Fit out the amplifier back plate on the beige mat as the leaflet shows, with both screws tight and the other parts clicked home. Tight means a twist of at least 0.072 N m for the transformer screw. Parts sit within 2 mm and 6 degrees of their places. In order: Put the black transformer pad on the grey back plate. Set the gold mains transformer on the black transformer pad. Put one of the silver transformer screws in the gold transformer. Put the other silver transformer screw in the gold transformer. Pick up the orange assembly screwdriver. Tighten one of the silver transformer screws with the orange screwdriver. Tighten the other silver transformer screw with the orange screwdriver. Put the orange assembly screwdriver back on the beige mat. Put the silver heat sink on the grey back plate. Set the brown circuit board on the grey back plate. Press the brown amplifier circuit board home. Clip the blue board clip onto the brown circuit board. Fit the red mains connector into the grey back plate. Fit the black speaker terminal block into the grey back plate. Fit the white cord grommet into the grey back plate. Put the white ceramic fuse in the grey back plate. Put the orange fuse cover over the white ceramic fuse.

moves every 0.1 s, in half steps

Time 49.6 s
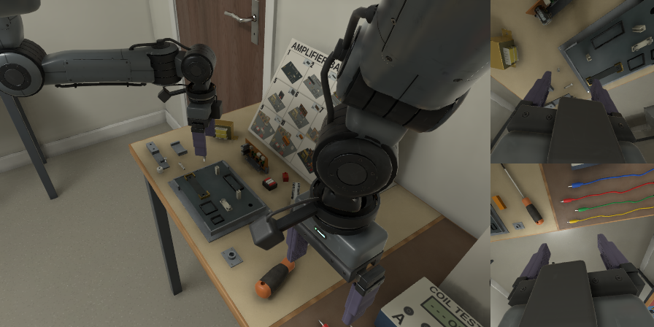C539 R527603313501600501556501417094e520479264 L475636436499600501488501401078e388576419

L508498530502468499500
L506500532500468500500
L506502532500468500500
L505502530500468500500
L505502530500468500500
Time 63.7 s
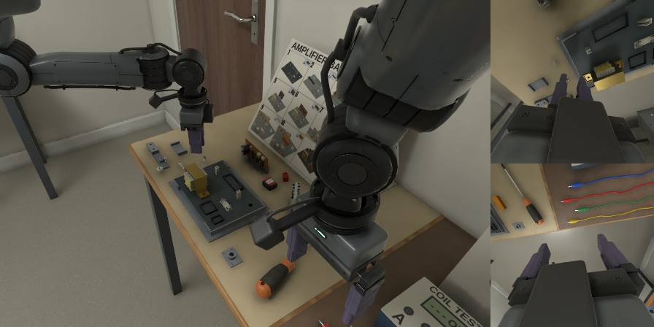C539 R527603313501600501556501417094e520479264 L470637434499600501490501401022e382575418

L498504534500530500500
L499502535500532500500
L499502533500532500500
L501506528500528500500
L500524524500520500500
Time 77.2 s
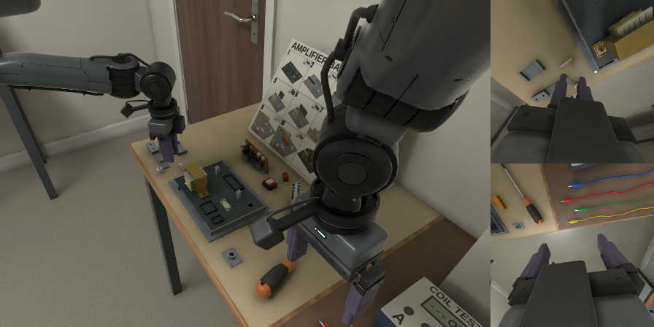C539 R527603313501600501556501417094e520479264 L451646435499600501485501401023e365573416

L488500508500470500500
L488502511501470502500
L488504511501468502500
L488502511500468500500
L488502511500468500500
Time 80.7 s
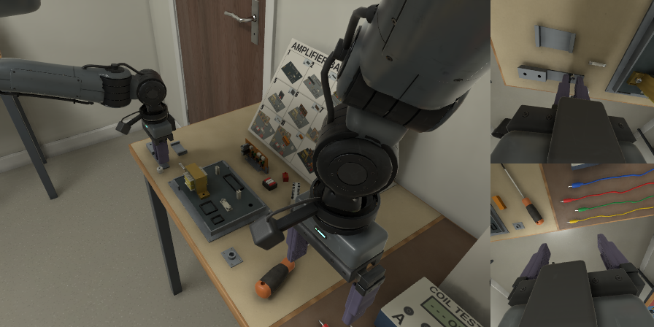C539 R527603313501600501556501417094e520479264 L444653441498600500555501417011e364572410

hold
L500500500500500500497
hold
hold
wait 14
L502486499
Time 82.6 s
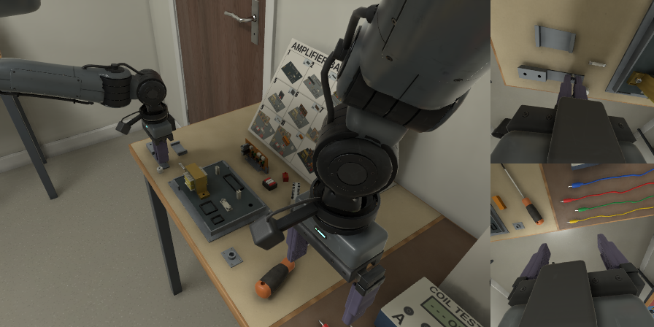C539 R527603313501600501556501417094e520479264 L444653441498600500555501417008e364572410

L503472497500498500500
L505464493500492500500
L509460489501486502500
L517466483501478502500
L520472477500470500500
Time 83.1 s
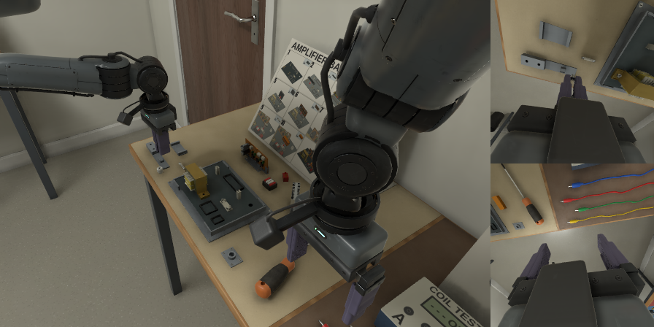C539 R527603313501600501556501417094e520479264 L447643438498600501566502425008e362572412

L523476475500468500500
L523478477500468500500
L523478477500468500500
L524476476500468500500
L524476479500468500500
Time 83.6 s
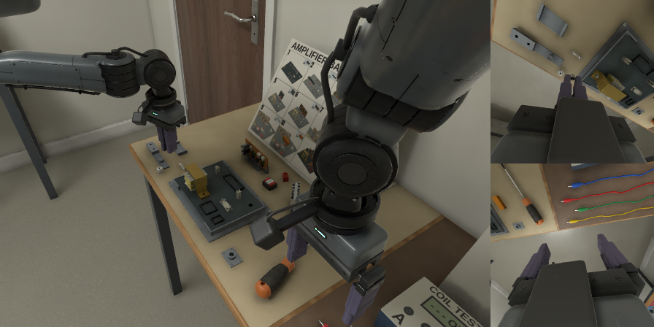C539 R527603313501600501556501417094e520479264 L454636432498600500586502449008e365573417

L524478479500470500500
L526484475500470500500
L526488472500468500500
L526494472500468500500
L525498470500468500500
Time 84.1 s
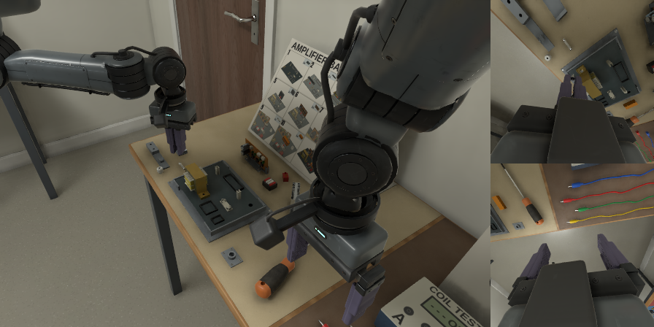C539 R527603313501600501556501417094e520479264 L461633425498600500597502478008e371574423

L525498468499468498500
L525500468499468498500
L526500469500470500500
L527500471500470500500
L527498471500468500500
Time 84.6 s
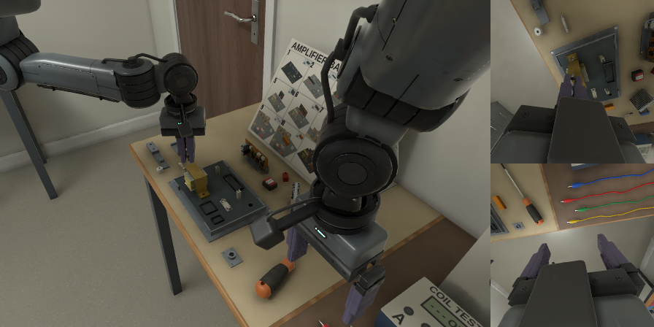C539 R527603313501600501556501417094e520479264 L468633416498600499600502508008e380575424

L525498468500468500500
L525500468500468500500
L525500468500468500500
L528498468500468500500
L526500469500470500500
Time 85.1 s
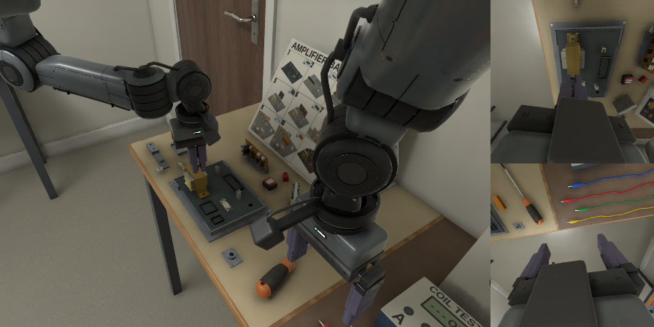C539 R527603313501600501556501417094e520479264 L476633408499600499592502539008e390575424

L525502470499470498500
L520508474500470500500
L517524483500480500500
L510542494500492500500
L499552498
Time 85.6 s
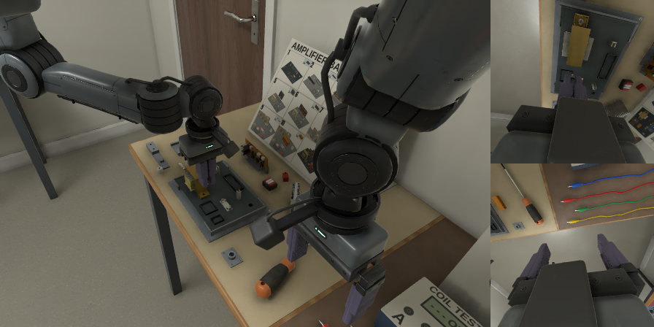C539 R527603313501600501556501417094e520479264 L480640403499600498583502555008e396575416

L494550505
L489538512
L489526515
L494512511
hold
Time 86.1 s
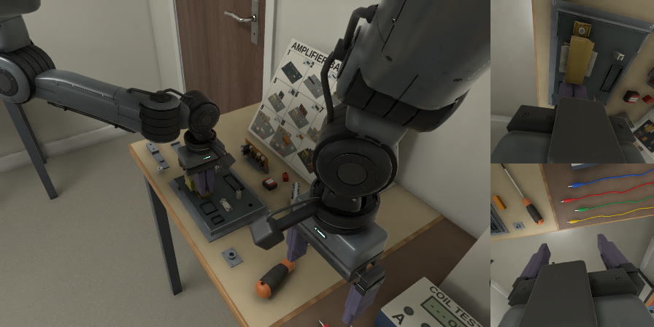C539 R527603313501600501556501417094e520479264 L478647405499600498583502555008e393575410

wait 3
L500502497
hold
hold
L500502500
hold
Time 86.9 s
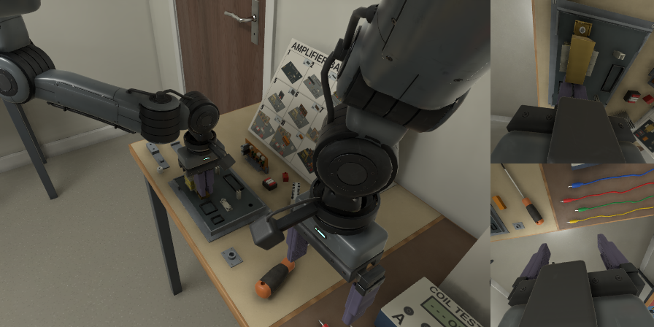C539 R527603313501600501556501417094e520479264 L478648405499600499584502555008e393575409

L499502498
L500502500
L500502500
L502502499
hold
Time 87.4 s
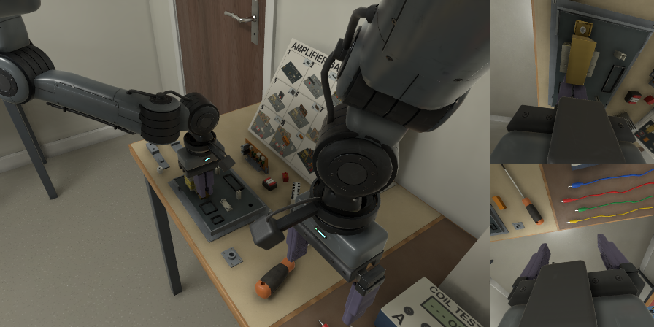C539 R527603313501600501556501417094e520479264 L478648405499600499584502555008e393575409

L500502500
hold
hold
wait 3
L501502502
hold
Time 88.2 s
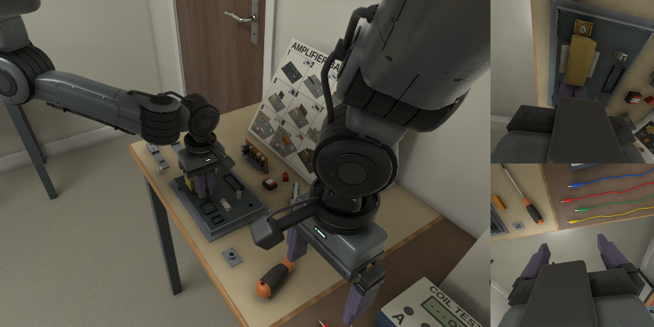C539 R527603313501600501556501417094e520479264 L478649405499600499584502555008e393575409

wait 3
L500502500
hold
L500502500
L500502500
L498502501
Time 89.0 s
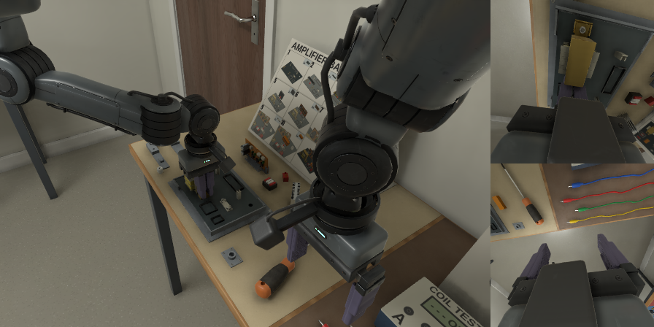C539 R527603313501600501556501417094e520479264 L478649405499600499584502555008e394575408

L498502501
L500502500
hold
hold
L500502500
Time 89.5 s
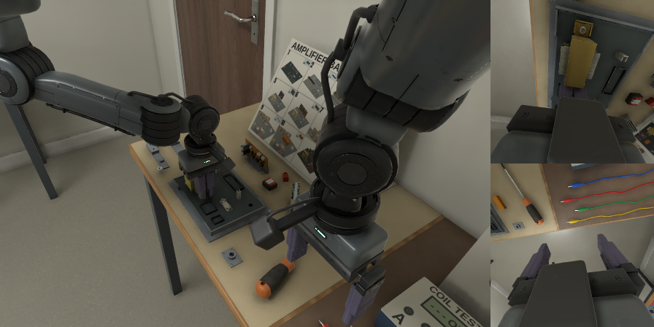C539 R527603313501600501556501417094e520479264 L478650405499600499584502555008e394574408

L500504500
hold
L499502498
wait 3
L500502500
hold
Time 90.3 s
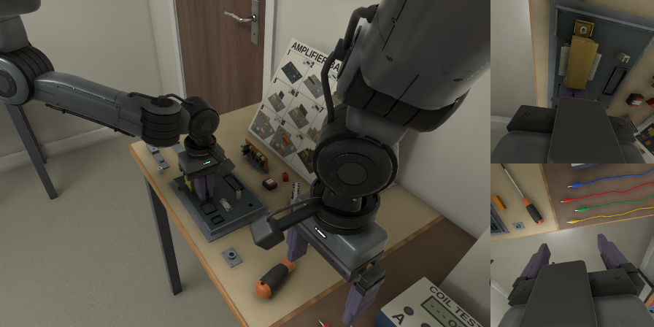C539 R527603313501600501556501417094e520479264 L478651405499600499584502555008e394574408

hold
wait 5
L500500500500500500512
hold
hold
hold
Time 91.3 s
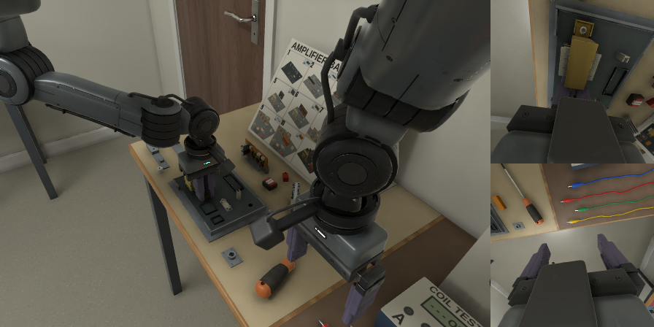C539 R527603313501600501556501417094e520479264 L478651405499600499584502555015e394574408

hold
hold
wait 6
L502484496
L503468492
L509454489
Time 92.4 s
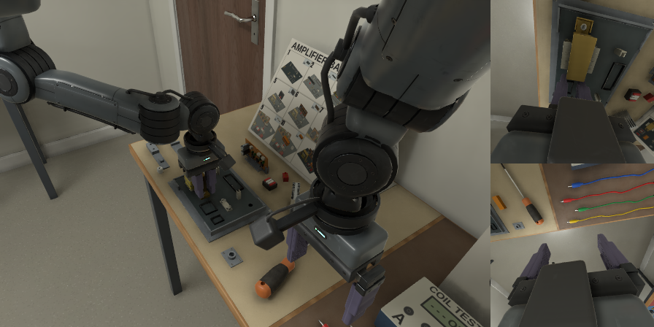C539 R527603313501600501556501417094e520479264 L478647404499600499584502555020e394575410

L514444485500500500530
L515448487499502496500
L515460492499506490500
L513474497500512484500
L514484498499518477500
